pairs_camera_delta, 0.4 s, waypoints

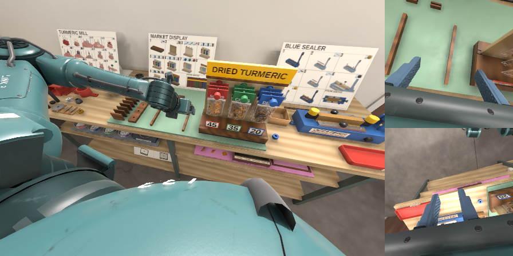R 451 39 159, 0 65 76, -97 -19 16, 34. L -49 -74 533, 15 4 99, 97 18 -16, 100. Base. Head 25 49. Camera 478, 0 -65 -76

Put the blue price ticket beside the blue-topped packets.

R: position x=+0 y=+0 z=+0 | L: position x=-48 y=-45 z=+28 rotation rx=+1.6 ry=-0.1 rz=-0.7 | base forward=+0 left=+0 turn_left=+0.0 | head pan=+0.1 tilt=-0.1
